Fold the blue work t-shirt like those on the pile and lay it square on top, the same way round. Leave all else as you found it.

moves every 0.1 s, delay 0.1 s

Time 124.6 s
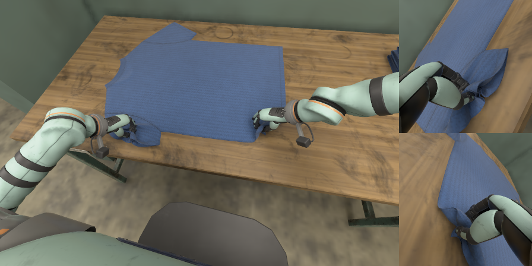C562 R546628317500600500419500559002t513535602i517549604m504550604e604531272 L439627317500600500446500416000t512464603i517452605m503453604e380596242 E514552

R502497500500505500500 L501490502500498500500
R501495500500506500500i500492497 L501488503500498501500
R500494500500506500500 L501487503500498501500
R500493500501507500500 L501487503500497500500
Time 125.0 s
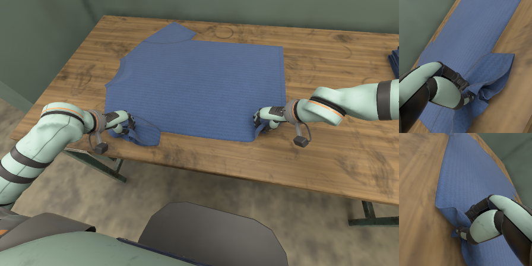C562 R546626317501600499424501565002t513535602i517549605m504550604e608534269 L439624318500600500449500414000t512464603i517452605m503453604e379595244 E514552

R500492501501508500500 L501486504
R501492501500508500500 L501485504500498500500
R501492502500508500500 L502485505500497500500
R501492503501509500500 L501484507500497500500e500495514
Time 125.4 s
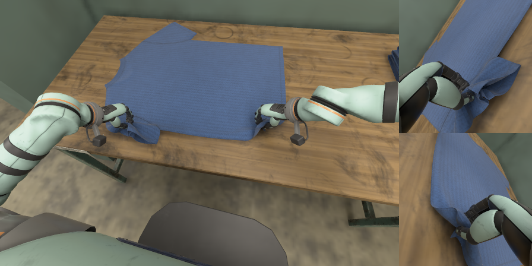C562 R547623318501600500433501575002t513535602i517549605m504550604e611537266 L440617320500600500453500412000t512464603i517452605m503453604e377591250 E514552

R501491502501510500500 L501484508500497500500
R502491502500510500500 L502483508501496500500
R502492503500511500500 L503483509501496500500
R501491504500511500500 L502483511500496500500
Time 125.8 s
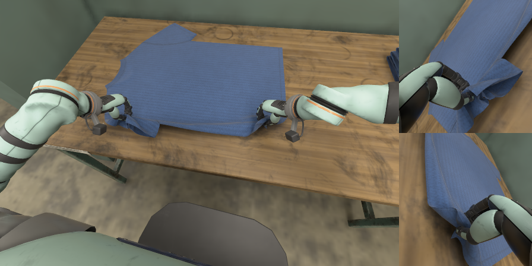C562 R547621320501600500444501583002t513535602i517549605m504550604e613539265 L441612324500600500457500410000t512464603i517452605m503453604e377590255 E514552

R501491504500511500500 L502483512500497500500
R501491504501512500500 L503483513500497500500
R501492504501512500500 L503484514500496500500
R502492505500512500500 L503484514501496500500
